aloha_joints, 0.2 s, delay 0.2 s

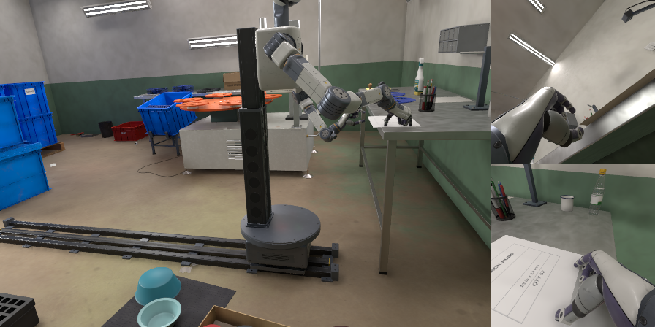R joints 45 28 -66 94 29 -48 76, 586 8 812, 1 53 -85, 100 0 1, 65, tips 16 -9 122, 15 98 126, 6 44 74, -10 40 67, -21 39 60. L joints 2 41 -60 82 -111 -93 141, 445 285 802, 99 15 0, 0 1 -100, 18, tips 15 -23 125, 15 -70 125, 6 -43 74, -10 -40 66, -21 -39 60. Torso joints 687. Base. Camera 302 -1618 1146, -27 91 -30, 96 26 -7
[0.032, 0.716, -1.053, 1.433, -1.933, -1.625, 2.455, 0.19, 0.015, -0.023, 0.125, 0.015, -0.070, 0.125, 0.006, -0.043, 0.074, -0.010, -0.040, 0.066, -0.021, -0.039, 0.060, 0.781, 0.485, -1.153, 1.637, 0.510, -0.841, 1.329, 0.67, 0.016, -0.009, 0.122, 0.015, 0.098, 0.126, 0.006, 0.044, 0.074, -0.010, 0.040, 0.067, -0.021, 0.039, 0.060, 0.687, 0.000, 0.000, 0.000]

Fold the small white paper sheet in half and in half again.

[0.087, 0.690, -1.043, 1.379, -1.916, -1.581, 2.482, 0.19, 0.015, -0.023, 0.124, 0.015, -0.070, 0.126, 0.006, -0.043, 0.074, -0.010, -0.041, 0.066, -0.021, -0.039, 0.060, 0.780, 0.481, -1.158, 1.625, 0.521, -0.845, 1.326, 0.52, 0.015, -0.008, 0.122, 0.013, 0.092, 0.126, 0.006, 0.044, 0.075, -0.010, 0.040, 0.066, -0.022, 0.039, 0.060, 0.686, 0.000, 0.000, 0.000]
